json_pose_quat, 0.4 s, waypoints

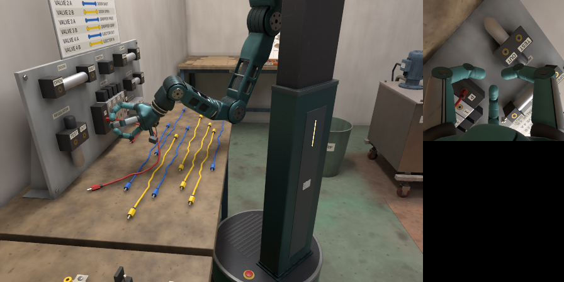R 206 575 948, 41 89 -19, -14 26 95, 32, tips 0 -25 137, 21 12 136, -21 12 136. Base. Camera -690 864 1290, 71 -56 -42, -62 -78 -2
{"arm": {"position": [0.206, 0.575, 0.948], "rotation": [0.209, 0.071, 0.767, 0.602], "gripper": 0.032, "thumb": [0.000, -0.025, 0.137], "index": [0.021, 0.012, 0.136], "middle": [-0.021, 0.012, 0.136]}, "base": [0.000, 0.000, 0.000]}

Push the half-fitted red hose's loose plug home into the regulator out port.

{"arm": {"position": [0.178, 0.596, 0.939], "rotation": [0.246, -0.154, 0.768, 0.571], "index": [0.021, 0.012, 0.137], "middle": [-0.021, 0.012, 0.137]}}
